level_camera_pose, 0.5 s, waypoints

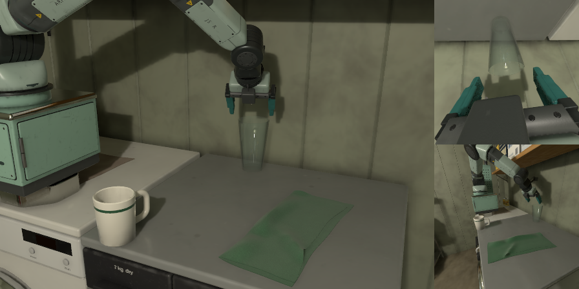R 92 248 1061, 12 77 63, -98 0 18, 94. Camera 440, 0 31 95, 100 0 0
R523562515512577563402500518094

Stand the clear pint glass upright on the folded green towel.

R526580530512576563402500518094
